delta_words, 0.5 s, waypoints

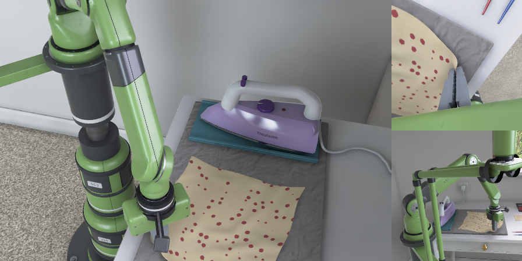R -70 759 457, 0 100 -1, -91 -1 -41, 3. Camera 769, 0 70 71, 100 0 0

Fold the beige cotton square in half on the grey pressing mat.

R right 18 up 34 away 18 tipaway 1 ccw 10 open 3
